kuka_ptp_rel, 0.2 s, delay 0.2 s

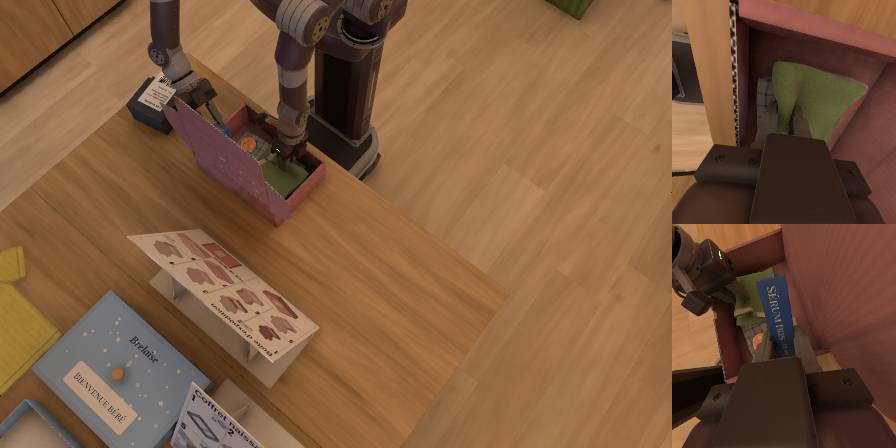R joints -10 29 49 78 84 41 -146, 462 28 148, 12 68 -72, 99 -17 0, 29. L joints 1 26 61 91 0 -8 89, 378 195 38, 18 0 -98, 98 0 18, 21. Torso joints 806. Base. Camera 864 704 1355, -31 -20 -93, -63 78 4

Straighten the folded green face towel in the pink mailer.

R: GRIP(23.4)
L: PTP_REL {A1 -0.16, A2 1.86, A3 -3.65, A4 1.16, A5 1.35, A6 3.08, A7 -1.21}
L: GRIP(30.3)
